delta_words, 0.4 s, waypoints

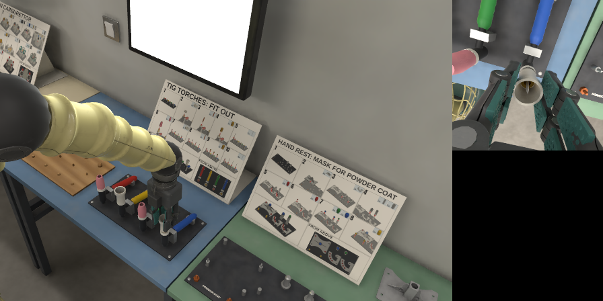R -88 887 727, 0 100 0, 82 0 -58, 29. Base. Camera 1026, 6 64 76, 100 -10 0

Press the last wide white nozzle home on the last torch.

R left 1 down 3 tipaway 0 close 29 B500500500
